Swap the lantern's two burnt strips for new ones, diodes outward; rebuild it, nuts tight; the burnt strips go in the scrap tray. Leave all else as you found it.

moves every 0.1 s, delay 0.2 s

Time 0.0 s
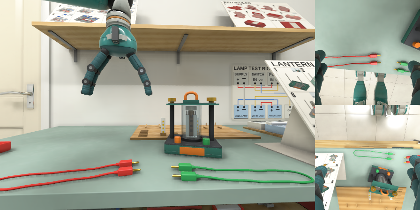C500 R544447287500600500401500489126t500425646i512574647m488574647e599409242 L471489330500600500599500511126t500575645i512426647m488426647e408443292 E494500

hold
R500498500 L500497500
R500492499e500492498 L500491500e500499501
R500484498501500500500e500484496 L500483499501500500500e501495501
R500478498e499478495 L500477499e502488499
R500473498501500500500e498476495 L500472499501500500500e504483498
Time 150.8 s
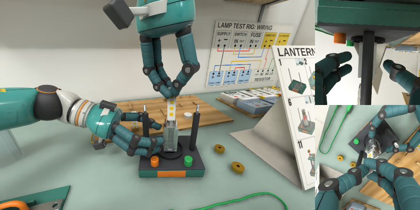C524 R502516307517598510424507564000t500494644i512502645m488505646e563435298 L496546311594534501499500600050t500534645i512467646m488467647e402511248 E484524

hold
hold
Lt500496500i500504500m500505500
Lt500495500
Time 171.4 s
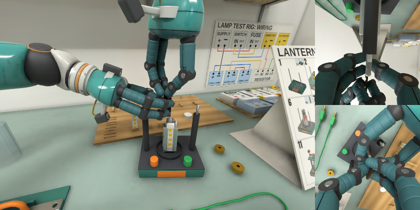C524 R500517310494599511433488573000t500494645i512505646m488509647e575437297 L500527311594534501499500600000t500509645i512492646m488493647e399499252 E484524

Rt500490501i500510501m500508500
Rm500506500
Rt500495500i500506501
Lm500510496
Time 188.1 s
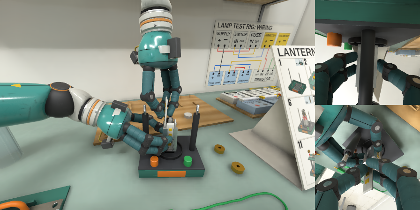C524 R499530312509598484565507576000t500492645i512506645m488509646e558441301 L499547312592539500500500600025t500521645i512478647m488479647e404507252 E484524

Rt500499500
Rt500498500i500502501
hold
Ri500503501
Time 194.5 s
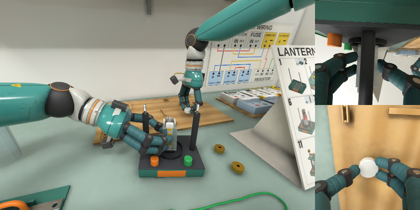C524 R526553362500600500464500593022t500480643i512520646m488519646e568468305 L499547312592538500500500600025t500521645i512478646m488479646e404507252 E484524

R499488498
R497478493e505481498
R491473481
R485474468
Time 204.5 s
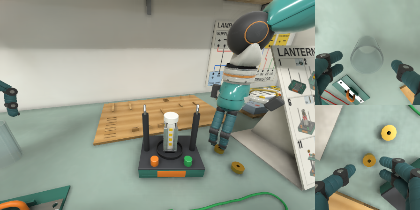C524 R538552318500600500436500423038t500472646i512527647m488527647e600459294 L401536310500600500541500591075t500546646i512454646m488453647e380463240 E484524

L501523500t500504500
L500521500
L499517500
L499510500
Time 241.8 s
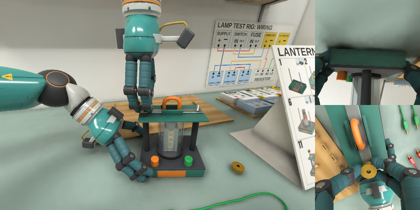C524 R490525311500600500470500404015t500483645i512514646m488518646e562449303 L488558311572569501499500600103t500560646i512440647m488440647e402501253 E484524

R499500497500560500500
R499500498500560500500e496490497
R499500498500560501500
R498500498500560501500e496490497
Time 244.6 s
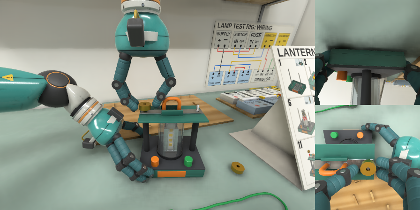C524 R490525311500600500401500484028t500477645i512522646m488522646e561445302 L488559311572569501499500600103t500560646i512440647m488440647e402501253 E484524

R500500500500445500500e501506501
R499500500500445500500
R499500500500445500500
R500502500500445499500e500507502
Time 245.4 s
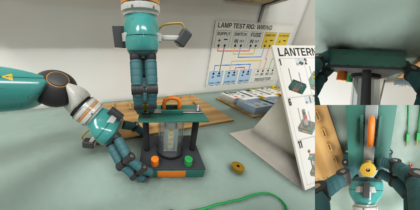C524 R489525311500600499532499405025t500479645i512521646m488521647e562452304 L488558311572569501499500600103t500560646i512440647m488440647e402501253 E484524

R500501499500494500500t500500501i500500501m500499500
R500500499t500504499i500498499m500497499
Rt500509497i500495498m500494498
R500500500500514500500t500513495i500492497m500492497
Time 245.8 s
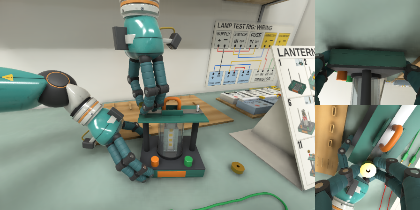C524 R489525311500600500558500418020t500480646i512517647m488517647e562453304 L488559311572569501499500600103t500560646i512440647m488440647e402501253 E484524

R501500500500538500500m500492497e500495499
R501500499500554500500t500513495i500492497m500490496
R501500499500559500500m500490497e499492498
R501500499500560500500i500493498
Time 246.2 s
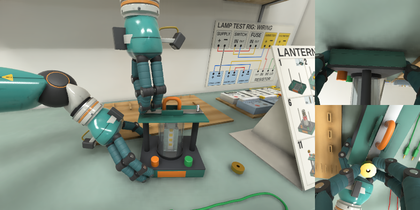C524 R489525311500600500535500406017t500482645i512515646m488516646e562452304 L488558311572569501499500600103t500560646i512440647m488440647e402501253 E484524

R501500498500561500500
R501500498500561500500e498491498
R500500498500560500500
R500500498500560500500e497490498
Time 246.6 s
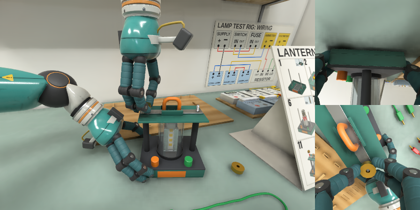C524 R490526311500600500449500414016t500482645i512514646m488516646e562449303 L488559311572569501499500600103t500560646i512440647m488440647e402501253 E484524

R500500498500561500500
R499500498500561500500e496491497
R499500498500560500500
R499500498500560500500e495490497
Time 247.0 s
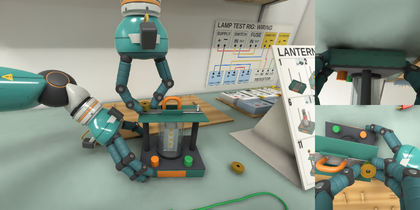C524 R489525311500600500401500486016t500482645i512514646m488516646e561445302 L488558311572569501499500600103t500560646i512440647m488440647e402501253 E484524

R499500498499561500500
R499500499499560500500e494489496
R499500499500560500500t500511496m500488496
R499500499500560500500
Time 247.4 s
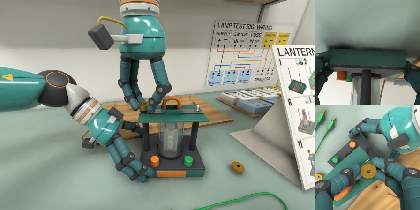C524 R489525311500600500427500569016t500483645i512515646m488517647e559441301 L488558311572569501499500600103t500560646i512440647m488440647e402501253 E484524

R499500499500560500500e493489496
R499500500500561500500t500505498i500496499m500494498
R499500500500561500500t500499500i500499500m500499500e491487494
R500499499500534500500t500498500i500501500m500501500
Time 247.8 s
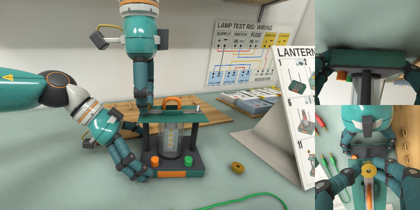C524 R489526311500600500508500600016t500483645i512515646m488517647e556437299 L488558311572569501499500600103t500560646i512440647m488440647e402501253 E484524

R500497499500486500500t500497500i500503500m500503500
R501497499500452500500t500497500i500504500m500503500
R501498500500440500500t500497500m500503500e508510505
R501499500500439500500i500502499 Lt500464498i500533500m500533500
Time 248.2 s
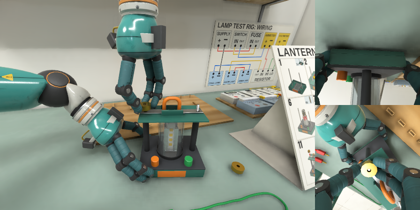C524 R489525311500600500547500588021t500481645i512518647m488519647e555434298 L489558311572569501499500600103t500560646i512440647m488440647e402501253 E484524

R501500500500439500500i500502500e506510504
R501500500500440500500t500499500i500502500
R501500500500440500500
R500501500500440500500t500499500e504510504
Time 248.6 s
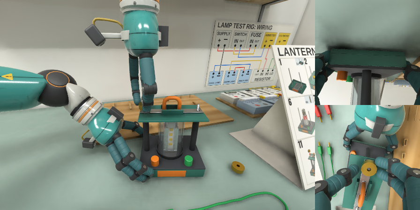C524 R489524311500600500460500592026t500478645i512520646m488522647e558439300 L489558311572569501499500600103t500560646i512440647m488440647e402501253 E484524

R500500501500439500500i500501500m500500499
R500500501500439499500e502508502
R500500501500440500500
R500500501500440500500
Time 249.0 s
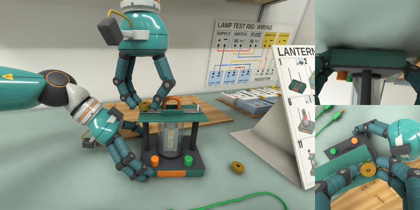C524 R489524311500600500403500526028t500477645i512522646m488522647e560443302 L489558311572569501499500600103t500560646i512440647m488440647e402501253 E484524

R500501501500440500500e502508503
R500500501500440500500
R499500500500440500500
R499500500500439500500e500507501
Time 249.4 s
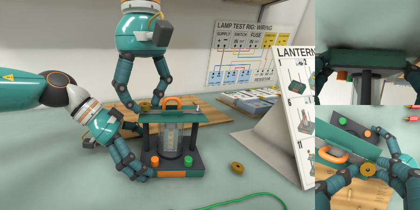C524 R489525311500600500419500441028t500477645i512522646m488522646e561447303 L488558311572569501499500600103t500560646i512440647m488440647e402501253 E484524

R499501501500439500500
R499502501500440500500t500504500i500496500m500496500e500506501
R500504500500440500500
R500502500501453500500i500496500m500496500
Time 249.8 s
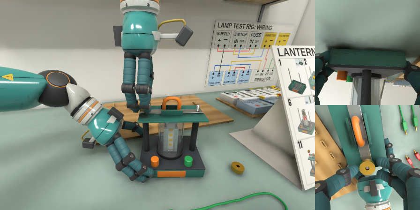C524 R489524311500600500497500400028t500477645i512522646m488522646e562451303 L488559311572569501499500600103t500560646i512440647m488440647e402501253 E484524

R500501499500477500500t500504500i500496500m500496500
R500500499500494500500t500504500i500496500m500496500
Rt500502500i500499500m500499500
Rt500506497i500496498m500497498
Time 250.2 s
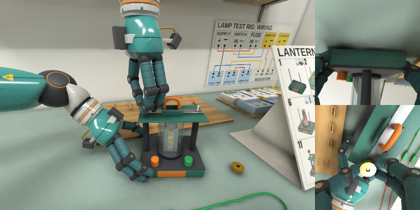C524 R489525311500600500557500418020t500480645i512518646m488518646e562453304 L488558311572569501499500600103t500560646i512440647m488440647e402501253 E484524

R500501500500514500500t500511495i500492497m500494497
R500501500500537500500t500512495m500493497e498494499
R500500500500554500500t500512496i500491497m500493498
R501499500500560500500e499492498
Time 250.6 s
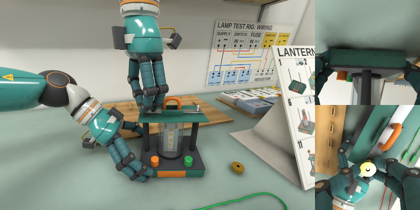C524 R489526311500600500551500414017t500482645i512517646m488515645e562453304 L488558311572569501499500600103t500560646i512440647m488440647e402501253 E484524

R501499500500561500500
R501500500500560500500e499492498
R501500499500560500500
R501500499500561500500e499491498
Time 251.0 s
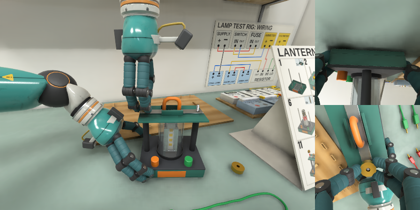C524 R489526311500600500470500405016t500482645i512516646m488514645e562450303 L489559311572569501499500600103t500560646i512440647m488440647e402501253 E484524

R501500499500561500500
R501500499500560500500e498491498
R501500499500560500500
R500500499500561500500e498490497
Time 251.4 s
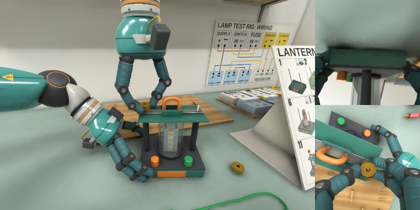C524 R489526311500600500407500464015t500483645i512516646m488515645e561447302 L489558311572569501499500600103t500560646i512440647m488440647e402501253 E484524

R500500499500560501500
R500500499500561501500e497490496
R501500499500560500500
R500500500500560500500e495489496
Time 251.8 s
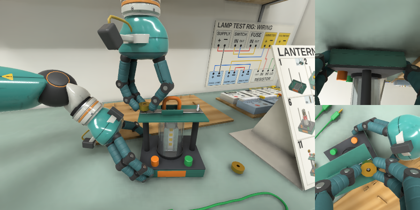C524 R490525311500600500414500551015t500483645i512516646m488515645e560443301 L488558311572569501499500600103t500560646i512440647m488440647e402501253 E484524

R500500500500560500500
R500500500500560500500e494489496
R500500500500560500500t500505498i500495499m500496499
R500500500500561500500t500499500i500499500m500500501e493487494
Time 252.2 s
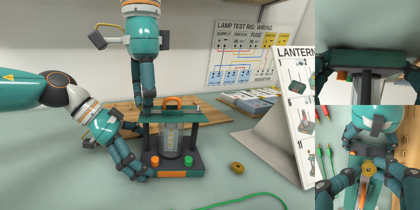C524 R490526311500600500486500599015t500483645i512517646m488515646e558439300 L489559311572569501499500600103t500560646i512440647m488440647e402501253 E484524

R500499500500534500500t500499500i500501500m500502500
R500497500500486500500t500498500i500503500m500503500
R499497500500452500500t500497500i500504500m500504500
R500498500500441500500m500503500e506510505
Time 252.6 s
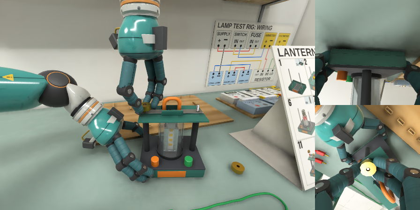C524 R489525311500600500557500582018t500481645i512518647m488516646e555434298 L489559311572569501499500600103t500560646i512440647m488440647e402501253 E484524

R500499500500440500500m500502500
R500500500500439500500t500499500m500502500
R501500501500440500500t500499500i500501500m500502500e505510503
R501500501500440500500t500499500m500502500
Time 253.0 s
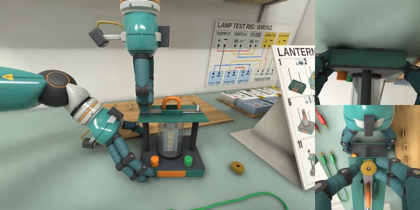C524 R489524311500600500482500598025t500478645i512521647m488519646e558438300 L488558311572569501499500600103t500560646i512440647m488440647e402501253 E484524

R500499501500439500500t500499500
R500501500500439500500t500499500m500501500e503509503
R500500501500440500500
R500500501500440500500
